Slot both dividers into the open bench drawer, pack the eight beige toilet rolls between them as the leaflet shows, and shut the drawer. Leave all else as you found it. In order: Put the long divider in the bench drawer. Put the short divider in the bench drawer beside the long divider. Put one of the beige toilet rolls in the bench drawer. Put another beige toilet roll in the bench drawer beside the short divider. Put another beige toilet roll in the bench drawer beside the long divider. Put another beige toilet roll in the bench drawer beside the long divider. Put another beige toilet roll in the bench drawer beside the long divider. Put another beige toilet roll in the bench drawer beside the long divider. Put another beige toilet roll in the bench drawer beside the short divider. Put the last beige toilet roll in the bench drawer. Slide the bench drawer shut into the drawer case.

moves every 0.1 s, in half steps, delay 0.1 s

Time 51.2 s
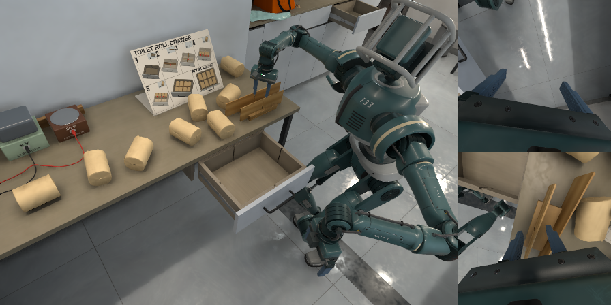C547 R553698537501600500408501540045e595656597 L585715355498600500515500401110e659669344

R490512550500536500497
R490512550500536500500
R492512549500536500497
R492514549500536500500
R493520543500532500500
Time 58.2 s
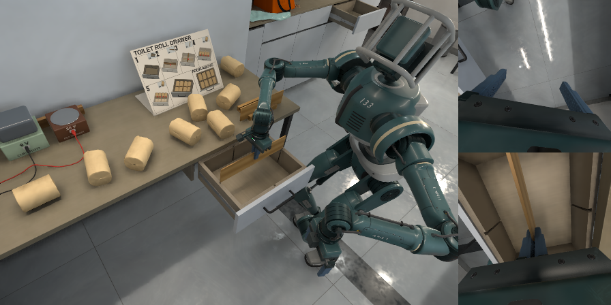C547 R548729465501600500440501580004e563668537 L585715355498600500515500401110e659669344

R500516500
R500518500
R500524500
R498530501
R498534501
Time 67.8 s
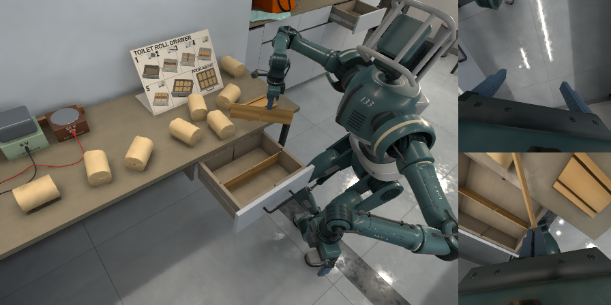C547 R561695504500600500515500599003e577650579 L585715355498600500515500401110e659668344

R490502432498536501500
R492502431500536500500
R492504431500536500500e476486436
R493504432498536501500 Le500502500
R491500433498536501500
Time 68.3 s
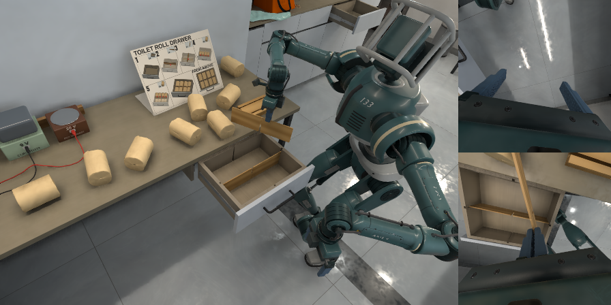C547 R558696485500600500548500588003e568647561 L585715355498600500515500401110e659669344

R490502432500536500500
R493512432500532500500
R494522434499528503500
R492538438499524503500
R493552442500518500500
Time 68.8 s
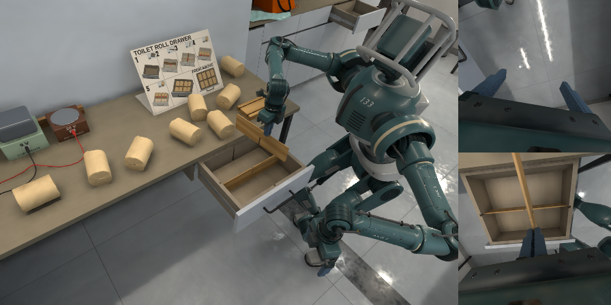C547 R556700467499600500572501569003e564646543 L585715355498600500515500401110e659669344

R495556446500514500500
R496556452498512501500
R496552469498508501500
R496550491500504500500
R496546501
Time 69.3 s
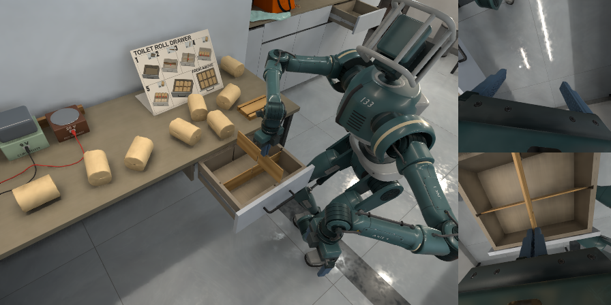C547 R554715455500600500580500561003e563654530 L585715355498600500515500401110e659669344

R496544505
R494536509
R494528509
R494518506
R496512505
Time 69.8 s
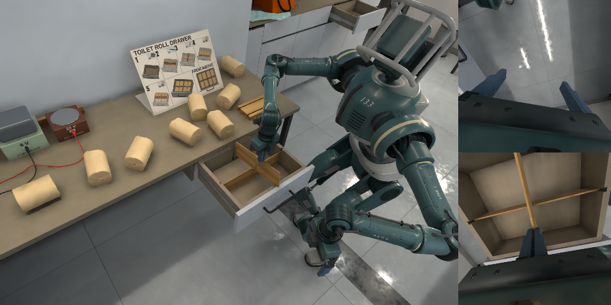C547 R553724456500600499580500560004e563659531 L585715355498600500515500401110e659669344

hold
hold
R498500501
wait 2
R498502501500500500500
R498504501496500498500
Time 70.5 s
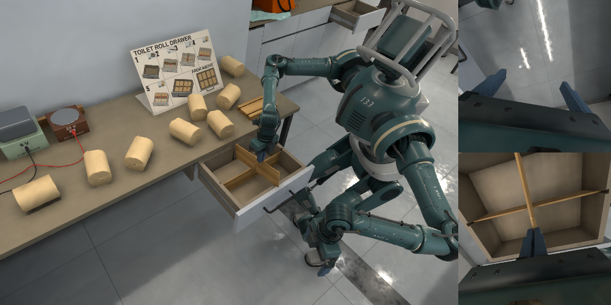C547 R552725457500600499580500560003e563660531 L585715355498600500515500401110e659669344

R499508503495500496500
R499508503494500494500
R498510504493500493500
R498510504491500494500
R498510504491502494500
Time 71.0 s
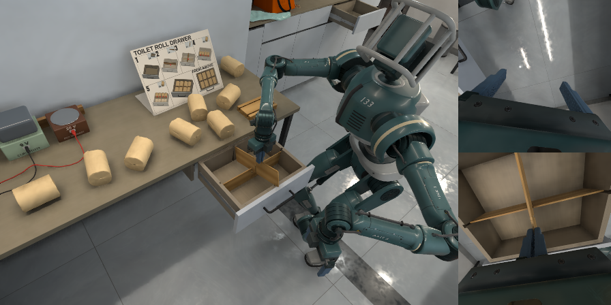C547 R552728458505600493580500560003e563663534 L585715355498600500515500401110e659669344

R498510501492500496500
R498510501494500494500
R498506501495500496514
R498504501497500499508
R500500500500500500500
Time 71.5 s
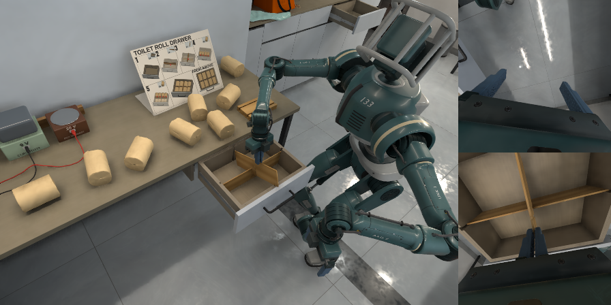C547 R551730458509599487580501560009e563666538 L585715355498600500515500401110e659669344

hold
R500500500
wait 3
R500504500499500498500
R502510499495500496504
R503516498490500492500
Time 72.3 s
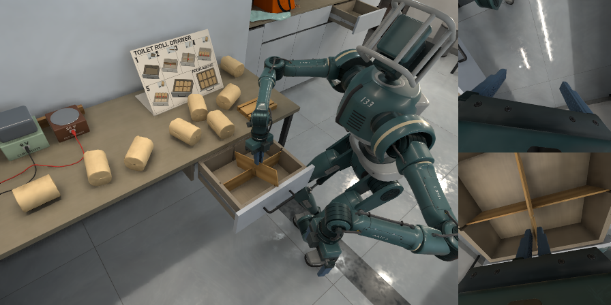C547 R551731458511598486580500560014e563667539 L585715355498600500515500401110e659669344

R502520496487500492500
R502522496486500490500
R504522495485500488500
R505522497486500490500
R503522498488500489503
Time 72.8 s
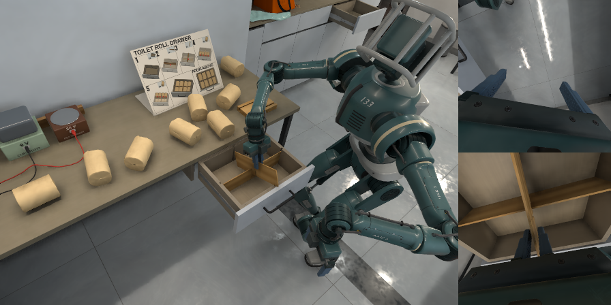C547 R552737457520594473580500560015e565674543 L585715355498600500515500401110e659669344

R502516496490500492500
R503510498494500494495
R502504499
hold
R500500500500500500505
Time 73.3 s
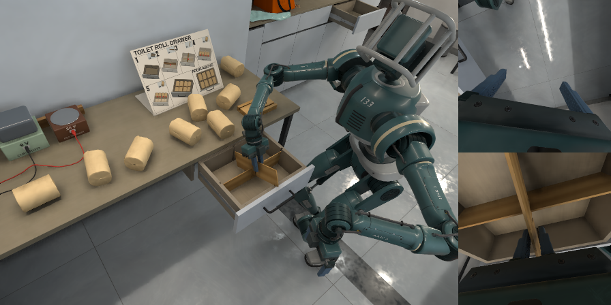C547 R553739457524592468580500560018e565677544 L585715355498600500515500401110e659669344

R500500500500500500490
hold
R500500500500500500487
hold
hold
hold
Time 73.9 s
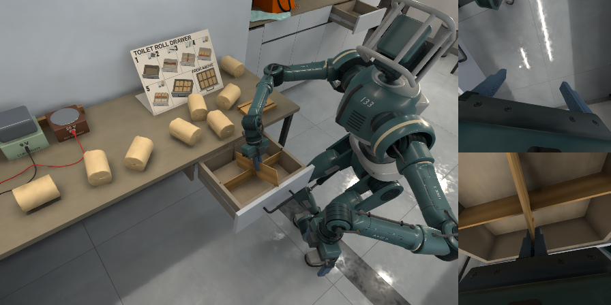C547 R553739457524592468580500560004e565677544 L585715355498600500515500401110e659669344

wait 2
R502498499
R502494499
R503486498501500502500
R503480498505500504500
R500476500511500509500
R497474502518500512500
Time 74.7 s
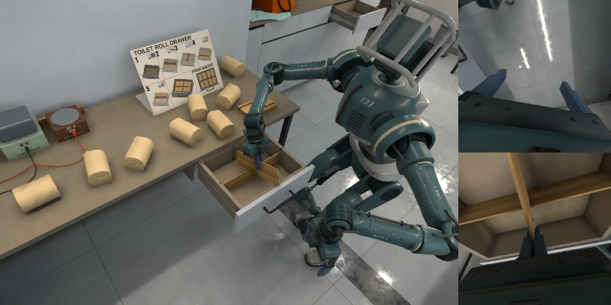C547 R553736456522593471580500560004e565675543 L585715355498600500515500401110e659669344

R495472503521500517500
R495470503522500519500
R496470505524500518500
R496470505523500516500
R496476505517500515500
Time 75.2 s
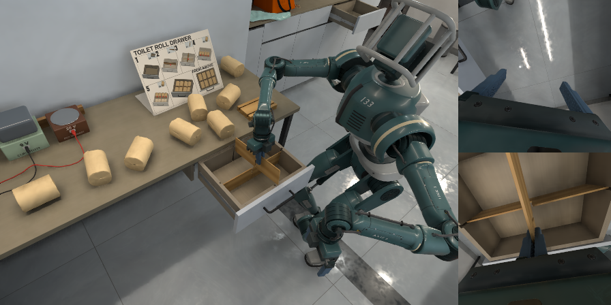C547 R552728457507599491580500560004e563665537 L585715355498600500515500401110e659669344

R496482505513500513500
R496492505509500506500
R498500504
hold
hold
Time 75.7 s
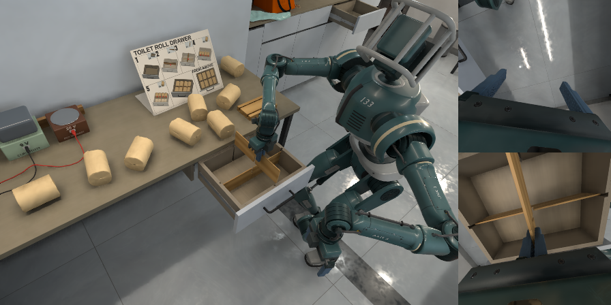C547 R551726458499600500580501560004e563660533 L585715355498600500515500401110e659669344

hold
R500502500
R498506501
R496510501
R496512501501498502500
R498516501
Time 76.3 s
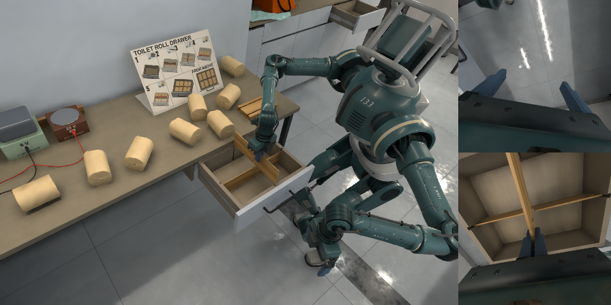C547 R551727459499600500580501560004e563661533 L585715355498600500515500401110e659669344

R500518500500500500500
R500518500
R500518500
R501522502
R501526502
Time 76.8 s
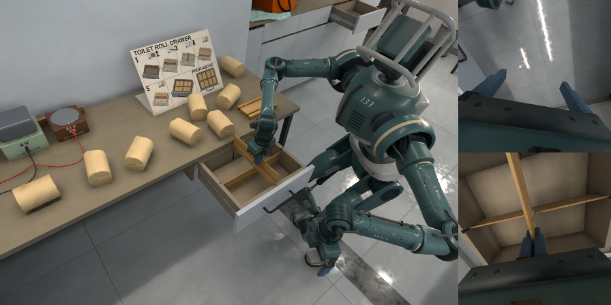C547 R551732459499600500579501561004e563663532 L585715355498600500515500401110e659669344

R498528501
R500528500
R500530500
R500532500
R500530500
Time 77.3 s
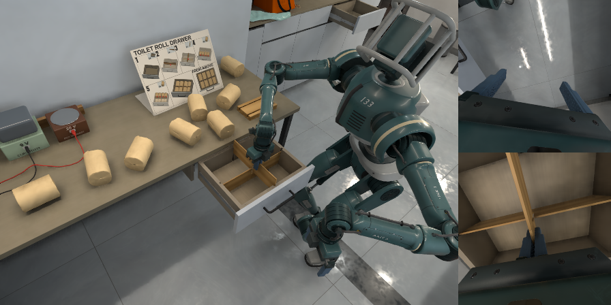C547 R551741459499600500579501561004e563668531 L585715355498600500515500401110e659669344

R500530500
R500530500
R500530500
R500528500
R500524500
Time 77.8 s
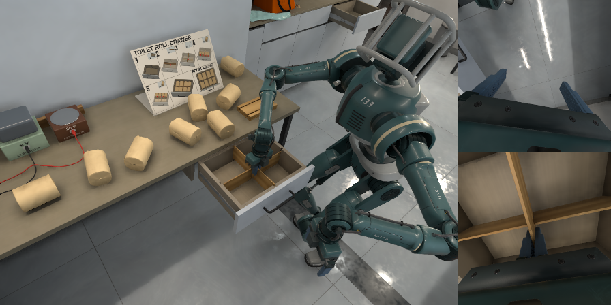C547 R551749459499600500579501561004e564672530 L585715355498600500515500401110e659669344

R499520498
R500518500
R500514500
R500508500
R500504500
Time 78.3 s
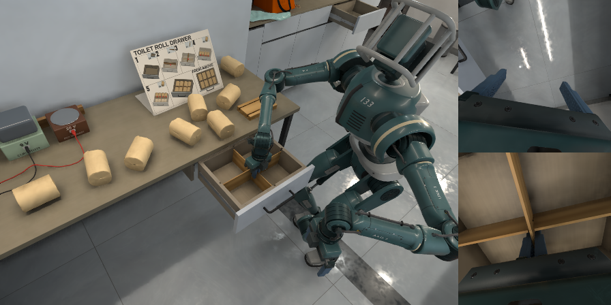C547 R551754459499600500579501561004e565675529 L585715355498600500515500401110e659669344

hold
hold
hold
R500500500500500500520
hold
hold
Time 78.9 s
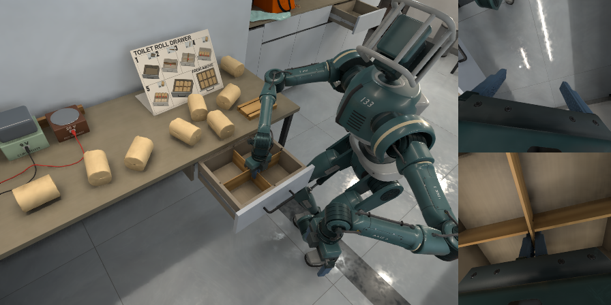C547 R550754459499600500579501561013e565676529 L585715355498600500515500401110e659669344

hold
hold
hold
R500492500500500500503
R500478500
R500458500500500500509
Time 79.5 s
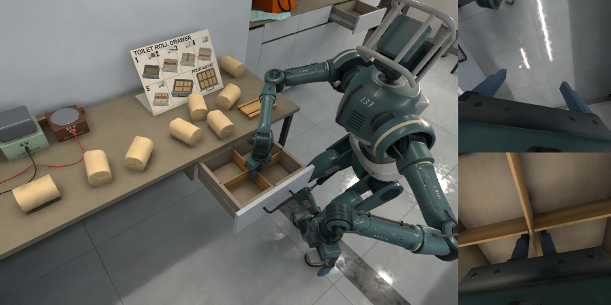C547 R551754459499600500579501561024e565675529 L585715355498600500515500401110e659669344

R500438500
R498426501500500500507
R498426504
R496428522500500500508
R494436548503500501500
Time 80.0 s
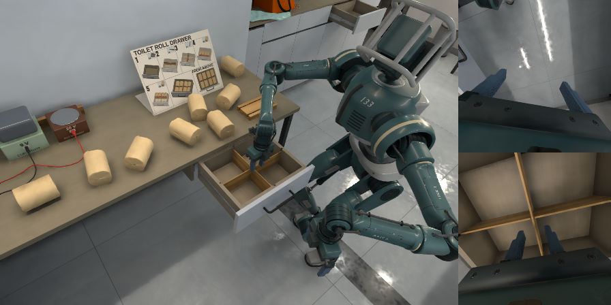C547 R550735460499600499579501561044e563664534 L585715355498600500515500401110e659669344

R491440569504498502510
R490442579
R490442582503498501511e511460574
R489444584504498502500
R488444585504498502510
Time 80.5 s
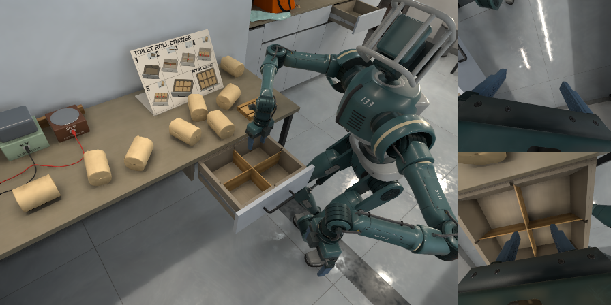C547 R548718480497600502578501562068e565654554 L585715355498600500515500401110e659668344

R488446585504498502500
R487452588504498502505
R488466590504498502500
R487480595504498502500
R486492601504498502500
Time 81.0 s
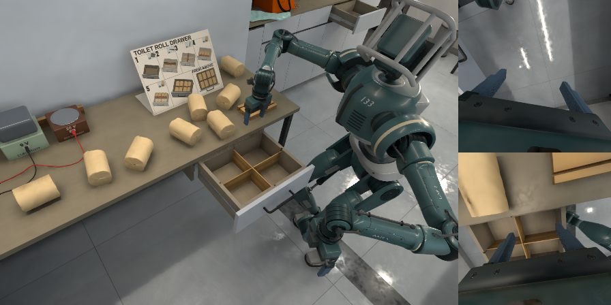C547 R545707502494600504577502563081e572649571 L585715355498600500515500401110e659668344

R485500604506500501504
R485502604506500501500
R485500604505498504500
R485500604e557502556
R485500604505498504505
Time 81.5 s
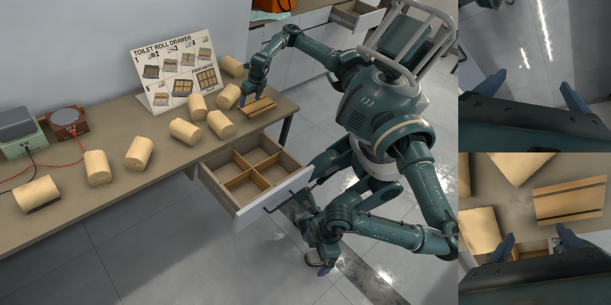C547 R541706533492599508576501565085e589651592 L585715355498600500515500401110e659669344

R485500604
R487500605504500502500
R487502605505498504500
R487502605505498504504
R485500604505498504500
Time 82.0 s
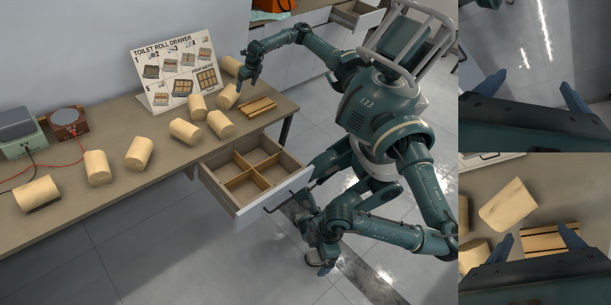C547 R537706559489599511575501566090e601654601 L585715355498600500515500401110e659669344

R484500605
R484500605503500505500
R485500604505500504504
R485500604505498504500e523498509
R485500604505498504500
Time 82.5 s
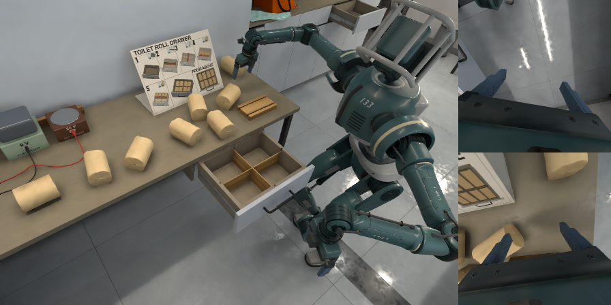C547 R533706588486598514574501567098e611656606 L585715355498600500515500401110e659669344

R485500604
R485500604504498502504
R485502599505498504500
R484510588
R481524568502500503500
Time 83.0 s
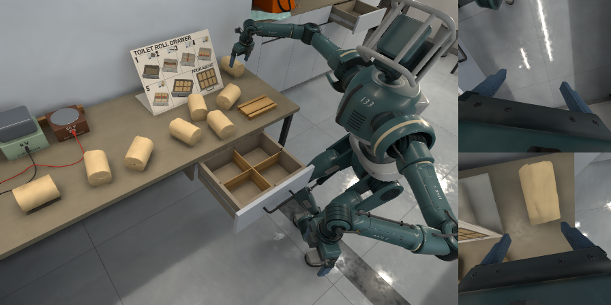C547 R529706617483597517573501568102e613656607 L585715355498600500515500401110e659669344

R479536548
R483544533
R487546523
R488546515
R491538508
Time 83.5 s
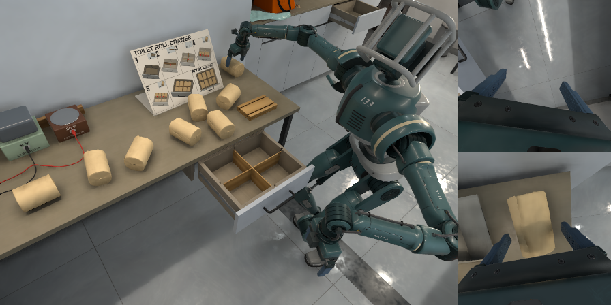C547 R525718630482597518573501568102e607659604 L585715355498600500515500401110e659669344

R494528506
R497516502
R498506501
hold
R500500500
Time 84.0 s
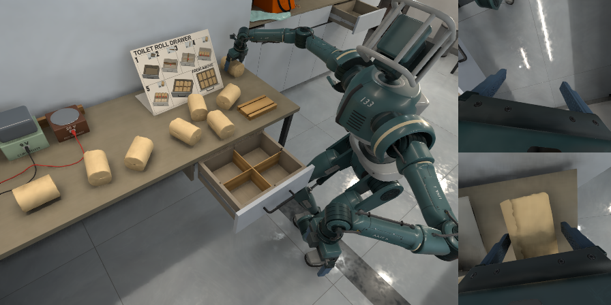C547 R524723631482597518573501568102e605660604 L585715355498600500515500401110e659669344

hold
R500500500498500497494
R497500499493500493500
R496498498491500489490e466494482
R496498498489500488500
R496498498492500491500
